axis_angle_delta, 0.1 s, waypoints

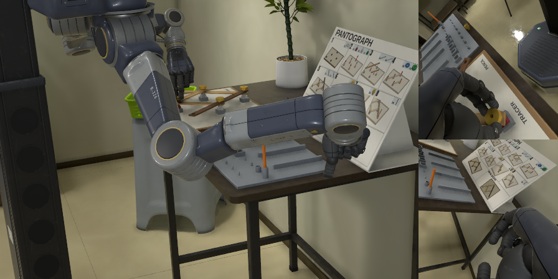R 359 -522 134, 6 30 -95, 70 67 26, 16, tips 18 25 107, 17 68 108, 6 43 74, -10 40 66, -22 39 60. L 420 362 66, 0 0 -100, 27 96 -1, 16, tips 15 -30 124, 24 -61 126, 5 -60 125, -10 -43 55, -22 -42 51. Base. Camera -366 -1539 629, 40 86 -33, 90 -44 -6

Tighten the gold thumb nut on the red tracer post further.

right position: 0.0 0.1 0.0; gripper: 1.6; thumb: 0.0 -0.1 0.0; index: 0.0 0.0 0.0; middle: 0.0 0.0 0.0; ring: 0.0 0.0 -0.2; little: 0.0 0.1 -0.1
left position: 0.0 0.1 0.1; rotation: 0.04 0.00 -1.00 7.8; gripper: 0.1; thumb: 0.3 -2.8 -1.1; index: -0.3 1.6 -0.6; middle: 0.0 1.3 -0.6; ring: 0.0 0.0 0.0; little: 0.0 0.0 0.0
base: 0.0 -0.1 0.0
